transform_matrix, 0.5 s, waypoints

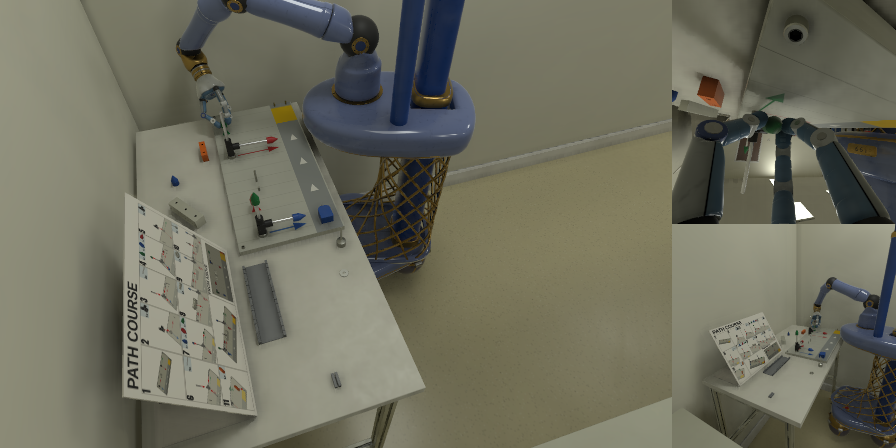R 476 56 57, -48 62 -61, -87 -41 27, 11, tips 0 -29 146, 6 1 147, -5 1 147. Base. Camera 78 1161 868, 3 -64 -77, -100 -4 -1
matrix: 0.081 -0.872 -0.482 0.476 -0.666 -0.407 0.625 0.056 -0.741 0.271 -0.614 0.057; gripper: 0.011; thumb: 0.000 -0.029 0.146; index: 0.006 0.001 0.147; middle: -0.005 0.001 0.147
base: 0.000 0.000 0.000

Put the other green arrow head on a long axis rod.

matrix: 0.080 -0.872 -0.483 0.474 -0.662 -0.409 0.629 0.060 -0.746 0.269 -0.610 0.056; gripper: 0.015; thumb: 0.000 -0.017 0.142; index: -0.012 -0.007 0.136; middle: 0.013 -0.007 0.135
